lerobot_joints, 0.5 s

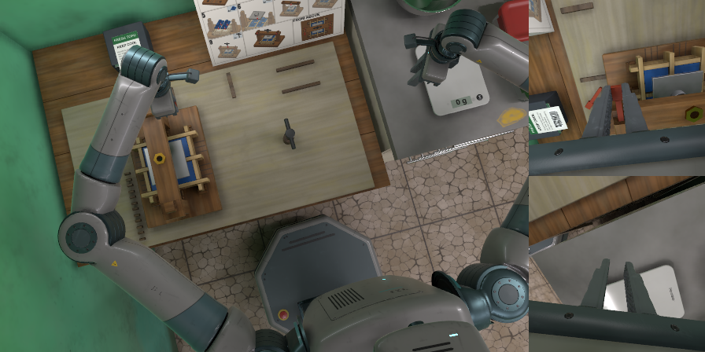R joints 85 54 -75 103 -91 102 -8, 593 -339 165, 0 0 -100, 84 -53 0, 24. L joints 95 40 -86 80 91 -98 -52, 699 299 194, 1 2 -100, -100 5 -1, 17. Torso joints 719. Base. Camera 358 157 1199, 9 -3 -100, -29 -96 0
{"right_j1.pos": 85.0, "right_j2.pos": 53.8, "right_j3.pos": -74.8, "right_j4.pos": 103.5, "right_j5.pos": -90.5, "right_j6.pos": 101.5, "right_j7.pos": -8.4, "right_grip.pos": 19, "left_j1.pos": 95.1, "left_j2.pos": 39.8, "left_j3.pos": -86.0, "left_j4.pos": 80.5, "left_j5.pos": 91.4, "left_j6.pos": -98.1, "left_j7.pos": -52.3, "left_grip.pos": 13, "t1.pos": 719.4, "forward.pos": 0.0, "left.pos": 0.0, "turn_left.pos": 0.0}

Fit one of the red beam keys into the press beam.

{"right_j1.pos": 85.1, "right_j2.pos": 53.8, "right_j3.pos": -74.8, "right_j4.pos": 103.5, "right_j5.pos": -90.5, "right_j6.pos": 101.6, "right_j7.pos": -8.4, "right_grip.pos": 19, "left_j1.pos": 95.9, "left_j2.pos": 40.9, "left_j3.pos": -87.4, "left_j4.pos": 79.9, "left_j5.pos": 92.0, "left_j6.pos": -97.3, "left_j7.pos": -54.0, "left_grip.pos": 0, "t1.pos": 718.9, "forward.pos": 0.0, "left.pos": 0.1, "turn_left.pos": 0.0}
